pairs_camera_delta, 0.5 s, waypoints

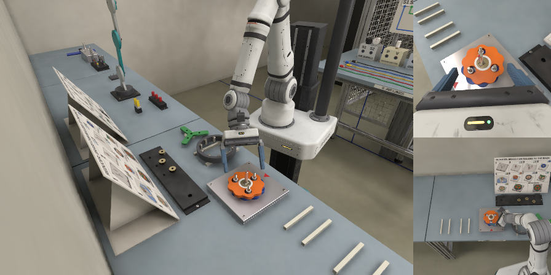R 120 95 809, 9 97 -21, -100 8 -4, 107. Camera 619, -4 -82 -56

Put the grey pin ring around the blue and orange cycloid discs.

position x=-6 y=-55 z=+67 rotation rx=+21.1 ry=-2.3 rz=+0.8 grip=-67
